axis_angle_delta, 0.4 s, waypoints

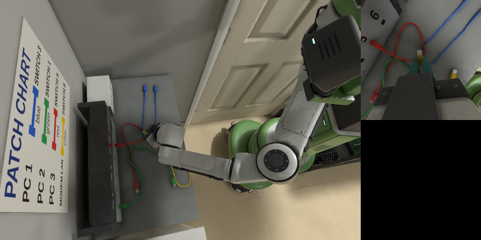R 825 147 51, 41 -29 -87, -57 -82 0, 13. Base. Camera 779 457 919, -9 -41 -91, -99 -4 12

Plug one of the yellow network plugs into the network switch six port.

position: 4.9 -0.9 0.8; rotation: 0.01 0.01 1.00 26.8; gripper: 0.0
base: 0.0 0.0 0.0
